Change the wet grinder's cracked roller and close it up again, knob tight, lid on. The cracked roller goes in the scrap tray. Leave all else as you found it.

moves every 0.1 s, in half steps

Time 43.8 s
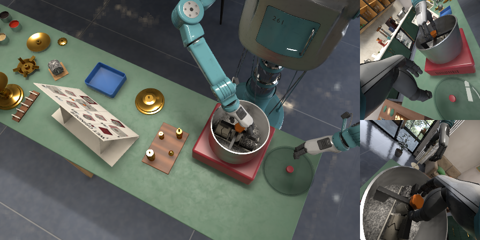C567 R553780360499600500570501429057t515511624i521582625m504582625e501696428 L611772330500600500599500515055t515489625i521418626m505418626e693729372

R500500500500540500500e520448483
R502500500500538498500e502486498
R504502503500542498500e480532517
R500500500500556500500
R497498495500572500500
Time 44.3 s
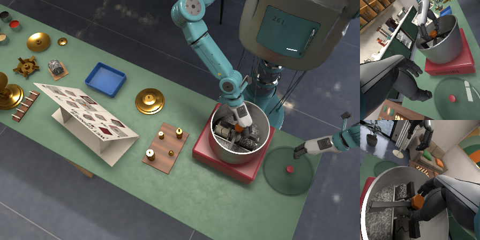C567 R553780360500600501537501407057t515511624i521582625m504582625e501696429 L611772330500600500599500515055t515489625i521418626m505418626e693729372

R499498496498580500500
R501498496498582502500
R500500498498580502500
R500500498500580500500e542526472
R500500498500580500500
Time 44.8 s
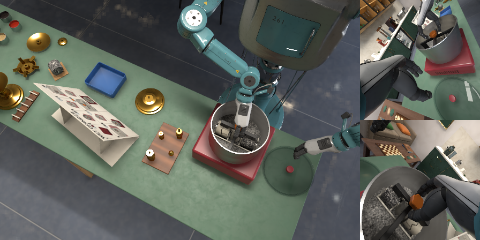C567 R553779360501600500467500405057t515511624i521582625m504582625e506707426 L611772330500600500599500515055t515489625i521418626m505418626e693729372

R500500498502580502500
R500502500502580502500e562522467
R500502500500580500500
R500502500500580500500
R502502500500576500500
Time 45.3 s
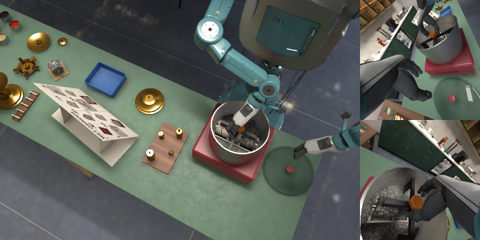C567 R553780359501600500413500450057t515511624i521582625m504582625e521713418 L611772330500600500599500515055t515489625i521418626m505418626e693729372

R502502500502566502500
R500502502502556502500e551526492
R498502502500542500500
R498500500500528500500
R500498498500514500500
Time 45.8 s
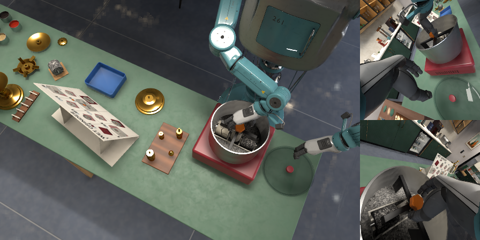C567 R553780359500600500400500494057t515511624i521582625m504582625e532718416 L611772330500600500599500515055t515489625i521418626m505418626e693729372

R500500500
hold
hold
Rt500501500
Rt500505500i500495500m500495500
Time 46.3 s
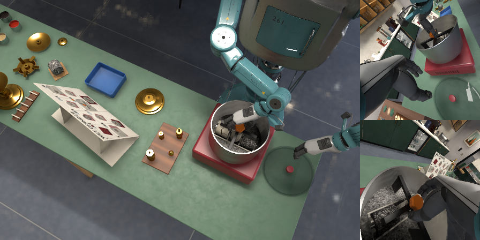C567 R553780359500600500400500496056t515511624i521582625m504582625e533718416 L611772330500600500599500515055t515489625i521418626m505418626e693729372

hold
Rt500505500i500495500m500495500
Rt500504500i500495500m500495500
Rt500504500i500495500m500495500
Rt500504500i500495500m500495500
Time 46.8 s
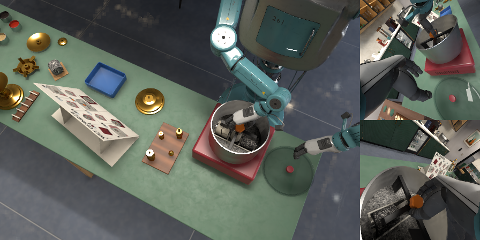C567 R553780359500600500400500496041t515518624i521574625m504574625e533718416 L611772330500600500599500515055t515489625i521418626m505418626e693729372

Rt500504500i500495500m500495500
Rt500499500i500496500m500495500
Ri500496500m500495500
Ri500501500m500495500
Rt500509499i500496499m500498499
Rt501523495i499487496m500494497
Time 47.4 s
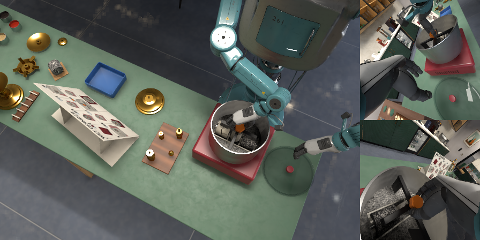C567 R552780359500600500400500496036t515518624i521570625m504568626e533718416 L611772330500600500599500515055t515489625i521418626m505418626e693729372

Rt503535489i499478493m500490495
Rm500489496
Rt502524493i499484495m500492497
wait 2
R500498500500496500500
R500498500500490500500
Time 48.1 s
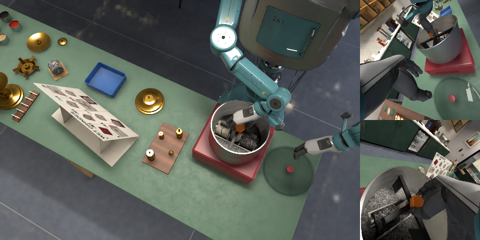C567 R553780359500600500400500494032t516521624i521568625m504568625e532718416 L611772330500600500599500515055t515489625i521418626m505418626e693729372

R500498500500482500500
R500498500500476500500
R500498500500470500500t500524493
R500498502500464500500
R500498502500460500500
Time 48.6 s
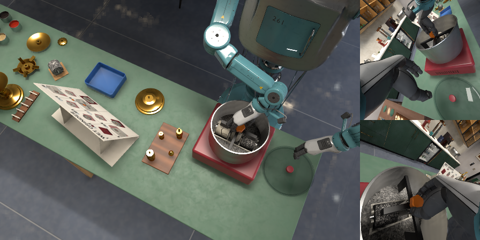C567 R553780359500600500405500469032t516521624i521568625m503568625e527718417 L611772330500600500599500515055t515489625i521418626m505418626e693729372

R502498502500460500500t500526493i500483495m501491497
R502498500500462500500t500530491i500481494m501490497e467484510
R502498500500462500500t501533489i499479493m501489496
R500498502500462500500t501532490
R500498502500460500500t502533489
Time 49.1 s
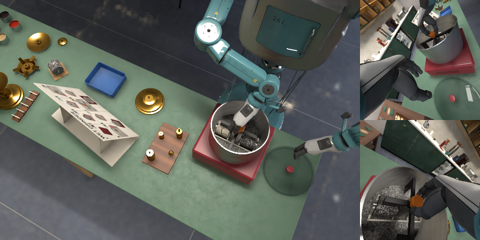C567 R553780359500600500421500438032t515522624i520568625m504568625e519715420 L611772330500600500599500515055t515489625i521418626m505418626e693729372

R500496502500460500500t502534488i500477492m501488495
R500496502500462500500
R500496502500462500500e469482512
R500496502500462500500
R502496502500460498500
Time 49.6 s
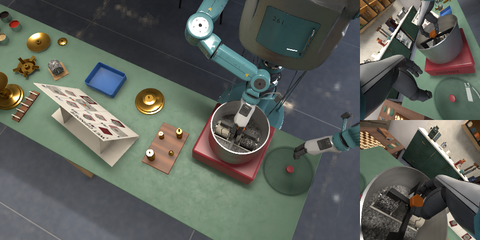C567 R553780359499600500447499415032t515522624i523568625m505569625e511712424 L611772329500600500599500515055t515489625i521418626m505418626e693729372

R502496502500460498500
R502496502500462500500
R502496502500462500500
R502494502500460500500e477480514
R502494502500460500500
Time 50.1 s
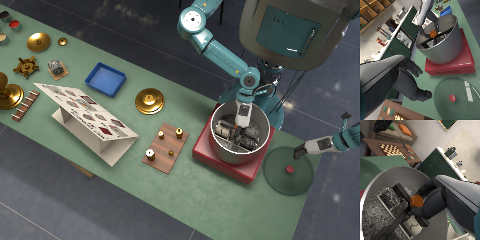C567 R553780359499600500480500402032t515522624i523568625m505569625e504709428 L611772329500600500599500515055t515489625i521418626m505418626e693729372

R502496502500462498500
R502496502500462498500
R500496502500462500500
R499496504500460500500
R499496504500460500500t505533488m500486495
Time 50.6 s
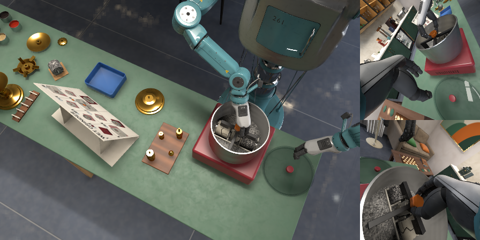C567 R553780360499600500515500401032t514523624i523568625m505569625e500706431 L611772329500600500599500515055t515489625i521418626m505418626e693729372

R499496504502460498500e494470499
R499496504502462498500
R499496504500462500500
R501496504500462500500
R501496504502460500500
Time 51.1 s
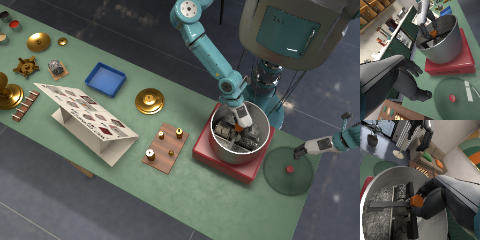C567 R553780360500600500547500412032t515523624i523569625m505569625e499699430 L611772329500600500599500515055t515489625i521418626m505418626e693729372

R499496504502460500500
R499496504500462500500
R499494504500462500500
R500494502500462500500
R497494504502462500500
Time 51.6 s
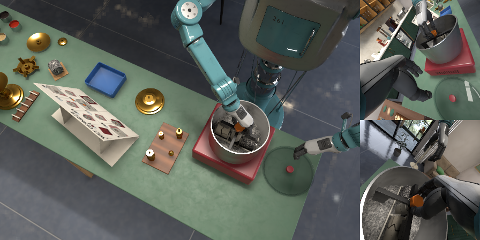C567 R553780360499600499574500433032t515523624i523569625m505569625e500700430 L611772329500600500599500515055t515489625i521418626m505418626e693729372

R497494504502462500500
R499494504502460500500e508526500
R499494504500460498500
R497494504500460498500
R499494504502460500500
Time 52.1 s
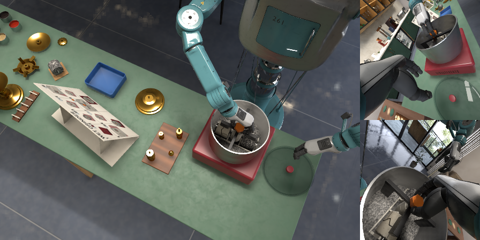C567 R553780360500600499593499463032t515523624i523569625m505569625e503709429 L611772329500600500599500515055t515489625i521418626m505418626e693729372

R499494504502462500500
R497494504502462500500t506533489i497476491
R497494504500460500500
R497494504500462500500e533498476
R497494504502468500500
